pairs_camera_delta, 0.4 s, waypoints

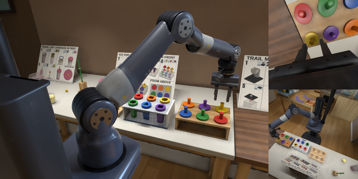R 416 42 904, 6 90 43, -91 -13 39, 42. Base. Camera 596, -6 -90 -43

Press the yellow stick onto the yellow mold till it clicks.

position x=+11 y=+1 z=-1 rotation rx=-0.1 ry=+0.3 rz=-0.3 | base forward=+0 left=+0 turn_left=+0.0
